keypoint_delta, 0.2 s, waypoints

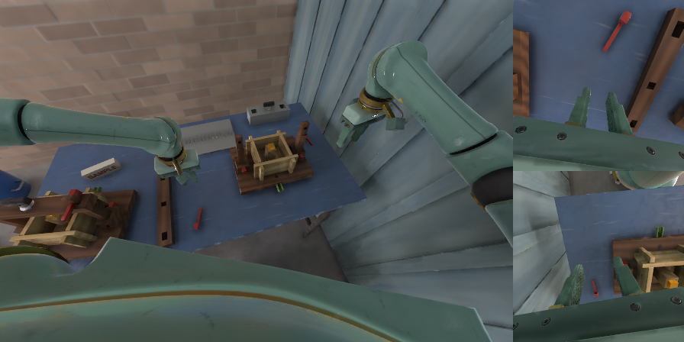R 278 381 362, 0 100 0, -91 0 -42, 45. L -222 493 286, 0 100 0, -95 0 -31, 25. Base. Camera 613, 0 84 55, 100 0 0

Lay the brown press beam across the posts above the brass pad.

R502501500499499500498499501 L498502499499499500499499500 B500500500
